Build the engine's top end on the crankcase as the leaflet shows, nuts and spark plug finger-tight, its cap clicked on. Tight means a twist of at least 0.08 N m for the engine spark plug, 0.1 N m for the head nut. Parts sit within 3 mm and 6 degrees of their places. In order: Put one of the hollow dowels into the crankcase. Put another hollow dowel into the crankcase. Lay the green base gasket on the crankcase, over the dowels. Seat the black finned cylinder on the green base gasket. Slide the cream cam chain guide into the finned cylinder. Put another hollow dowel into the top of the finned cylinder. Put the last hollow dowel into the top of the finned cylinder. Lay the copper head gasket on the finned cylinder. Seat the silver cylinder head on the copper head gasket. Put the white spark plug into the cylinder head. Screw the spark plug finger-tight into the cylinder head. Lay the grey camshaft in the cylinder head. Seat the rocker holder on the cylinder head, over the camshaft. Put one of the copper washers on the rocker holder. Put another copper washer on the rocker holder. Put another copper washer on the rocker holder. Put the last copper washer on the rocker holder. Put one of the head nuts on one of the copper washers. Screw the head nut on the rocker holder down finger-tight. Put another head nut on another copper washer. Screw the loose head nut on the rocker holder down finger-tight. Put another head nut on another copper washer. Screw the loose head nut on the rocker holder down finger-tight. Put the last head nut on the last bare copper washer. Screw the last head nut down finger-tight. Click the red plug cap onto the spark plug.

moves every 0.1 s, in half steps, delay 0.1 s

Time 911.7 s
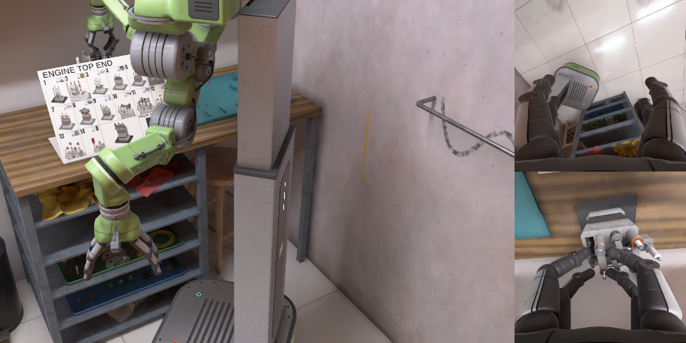C532 R362686740491598516413500452022t519480647i518517646m482517646r482483646e423655686 L431712483500600500401500485126t518574647i518426647m482426647r482574647e453662556

R515486516
R519488530
R526496538
R529498543i500499500
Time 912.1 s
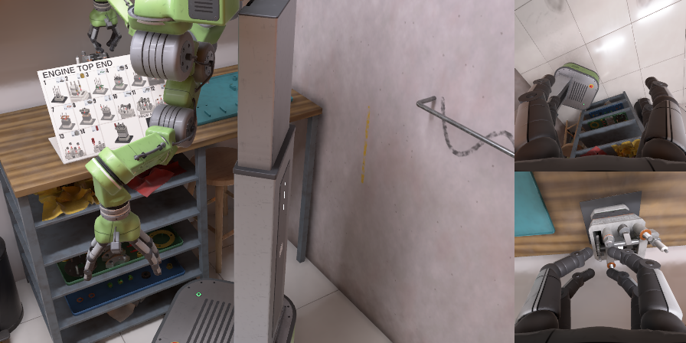C532 R365683745491598516413500452020t519482647i518518646m482517646r482483646e424653688 L431712483500600500401500485126t518574647i518426647m482426647r482574647e453662556

R527498542500500500500
R522498533
R517496522
R512498511
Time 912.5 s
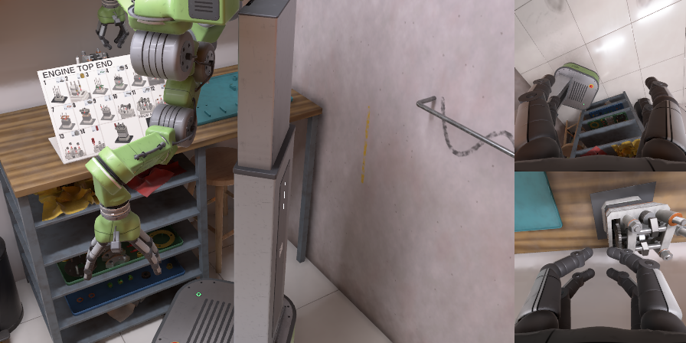C532 R370683753491598515413500452019t519482647i518518646m482517646r482483646e425652693 L431712484500600500401500485126t518574647i518426647m482426647r482574647e453662556

hold
hold
hold
hold
R515500502t500499500i500501500m500502500r500498500
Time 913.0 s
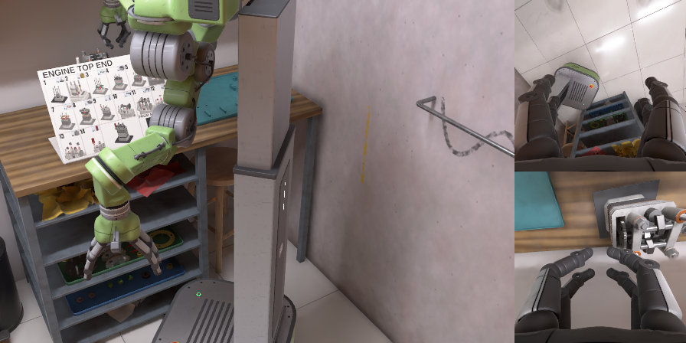C532 R371684754491598515413500452019t519482647i518518647m482517646r482483646e426652693 L431712483500600500401500485126t518574647i518426647m482426647r482574647e453662556

R529502508498502501500
R548506513
R565508516498504499500t500499500i500501500
R585512521496506499500
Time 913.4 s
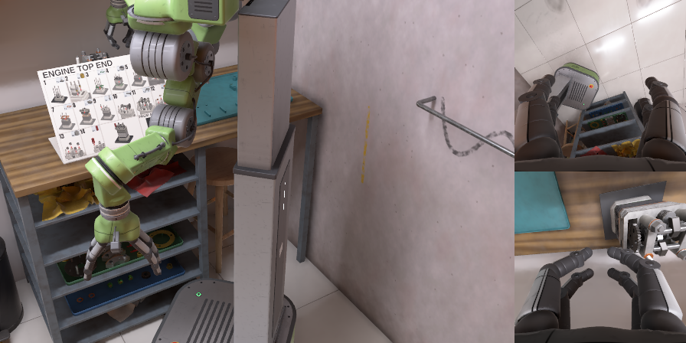C532 R378685756491599515412499452021t519481647i518518647m482519646r482481646e429653694 L431712483500600500401500485126t518574647i518426647m482426647r482574647e453662556

R599512523496506501500
R602512522496506501500
R600512521498506499500
R587512518498506499500
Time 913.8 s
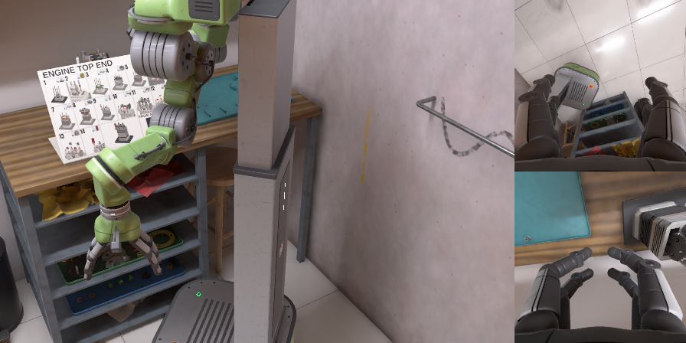C532 R398687761491599512410498457022t519481647i518519647m482519646r482481646e440657695 L431712483500600500401500485126t518574647i518426647m482426647r482574647e453662556

R571508515498504499500
R551506510498504499500e525494499 Le500502500
R535504504
R519500501
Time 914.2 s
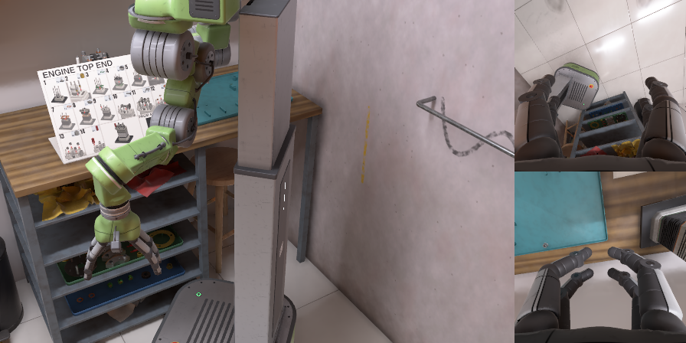C532 R411689764492599511409497459022t519481647i518519647m482519646r482481646e448659695 L431712484500600500401500485126t518574647i518426647m482426647r482574647e453663556

hold
hold
hold
B499498505
B495494518
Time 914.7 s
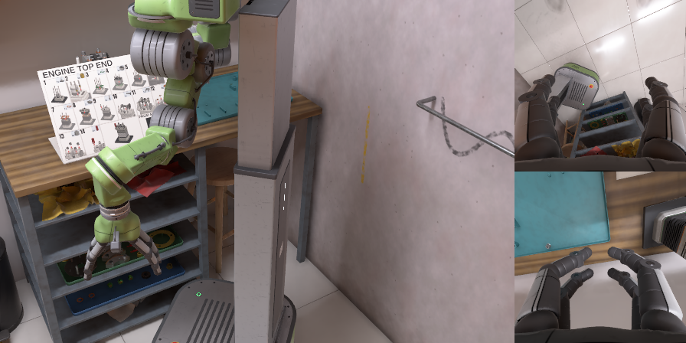C532 R413690765492599511409497460022t519481647i518519647m482519646r482481646e449659695 L431712483500600500401500485126t518574647i518426647m482426647r482574647e453663556

B489488536
B484482551
B482479559
B482478561
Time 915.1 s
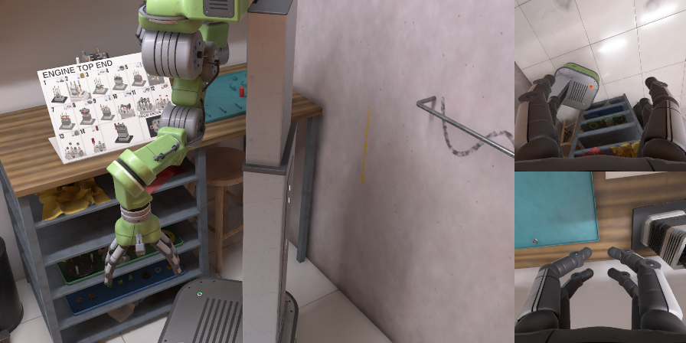C532 R402690761492599511413498451022t519481647i518519647m482519646r482481646e444659695 L446712482500600500403500476126t518574647i518426647m482426647r482574647e461663557

B484481555
B488485543
B493492524
hold
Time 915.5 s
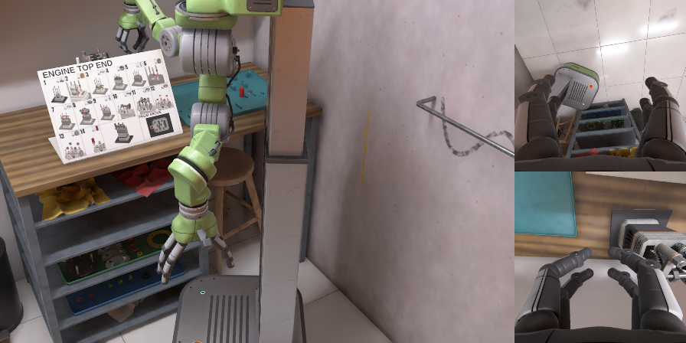C532 R385690754490599509421497438022t519481647i518519647m482519646r482481646e437659694 L473711486499600500408499461126t518574647i518426647m482426647r482574647e475663561

hold
hold
hold
hold
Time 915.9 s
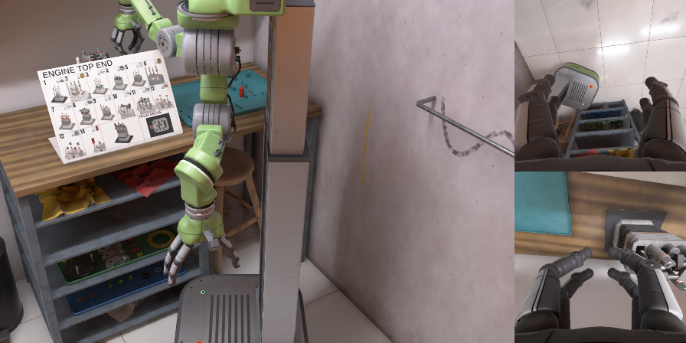C532 R383690752490599509422498437022t519481647i518519647m482519646r482481646e436659694 L474712485500600500408500460126t518574647i518426647m482426647r482574647e476663561

hold
hold
hold
hold
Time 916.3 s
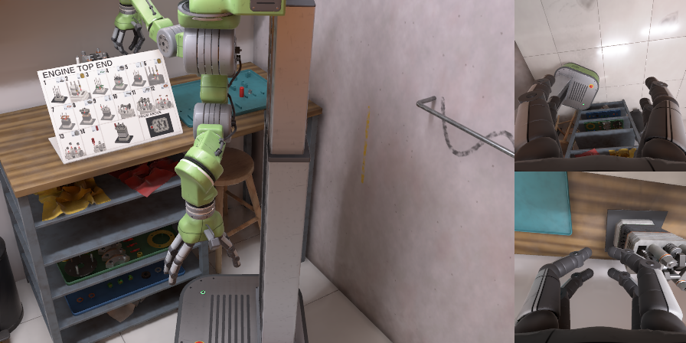C532 R383690753490599509422497437022t519481647i518519647m482519646r482481646e436659694 L475711486500600500408500460126t518574647i518426647m482426647r482574647e476663561

R512502506
R524508518500502500500
R539516531498504500500
R549522543498504500500
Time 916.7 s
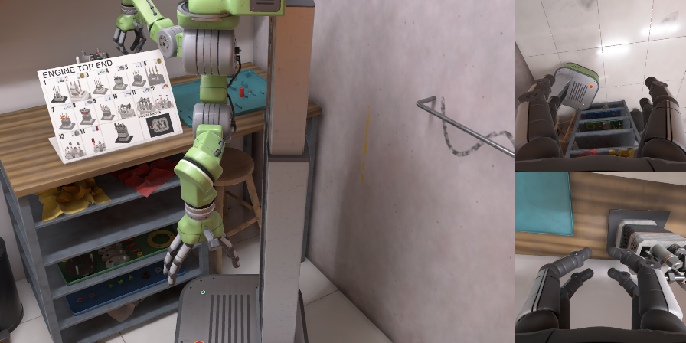C532 R385691754490599509422498437022t519481647i518519647m482519646r482481646e437659695 L474712485500600500408500460126t518574647i518426647m482426647r482574647e476663561

R563532553498504500500
R575536560500506500500
R583542564500506498500
R587548566498504498500
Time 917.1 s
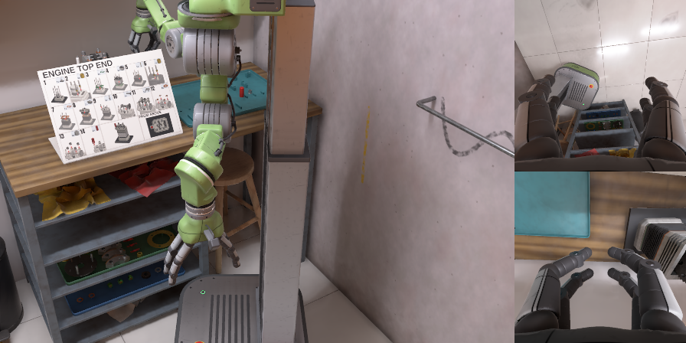C532 R398698765491599507420497440022t519481647i518519647m482519646r482481646e443662700 L474712486500600500408500460126t518574647i518426647m482426647r482574647e476663561

R589550568498504498500
R589550568500504498500
R587548568502504498500
R589546570504506500500
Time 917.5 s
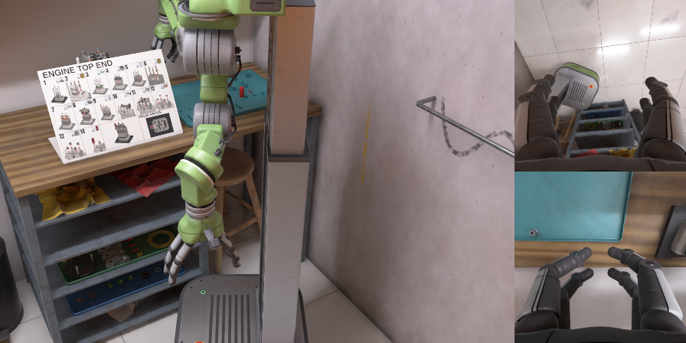C532 R416708780492600505418496443022t519481647i518519647m482519646r482481646e450663707 L475712486500600500408500460126t518574647i518426647m482426647r482574647e476663561

R591542568506506500500
R591538564508506500500
R585536554508506500500
R575534545508506500500
